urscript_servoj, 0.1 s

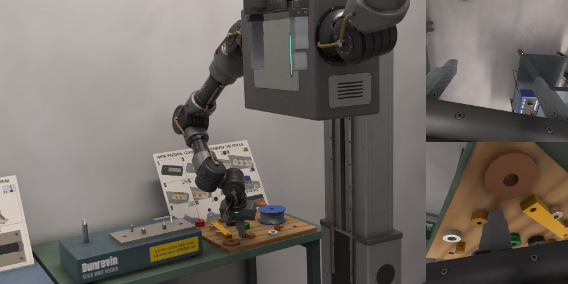R joints 19 51 -98 109 -68 -58 -79, 43 -405 800, -27 -33 -90, 78 -63 0, 0. L joints -13 136 17 108 -72 42 127, 410 481 1386, 0 0 -100, 0 100 0, 110. Torso joints 935. Base. Camera 849 1226 1417, -40 -90 -17, -91 41 -5
servoj([0.3340, 0.8848, -1.7190, 1.9000, -1.1871, -1.0165, -1.3708]) # right
rq_move(255) # right
servoj([-0.2232, 2.3761, 0.2888, 1.8788, -1.2558, 0.7269, 2.2143]) # left
rq_move(0) # left
set_torso([0.935])
set_base([0.000, 0.000, 0.0000])

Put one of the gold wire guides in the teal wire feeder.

servoj([0.3287, 0.8795, -1.7193, 1.8724, -1.1464, -1.0116, -1.4109]) # right
rq_move(254) # right
set_base([0.000, 0.000, -0.0003])
